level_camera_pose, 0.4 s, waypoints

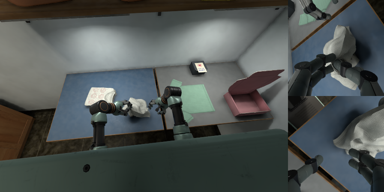R 79 743 306, -32 95 -3, -79 -25 57, 50, tips 0 -34 145, 12 33 146, -12 33 146. L -100 702 304, 52 78 35, -27 54 -80, 0, tips 0 4 142, 12 -8 145, -12 -8 145. Base. Camera 1630, 0 87 49, 100 0 0
R520686327468595497421475557050t500500500i500500500m500500500 L475676326552578535473554420000t500500500i500500500m500500500 B500500500

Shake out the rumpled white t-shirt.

L473661329554574540474559424000t500483491i500516492m500516492
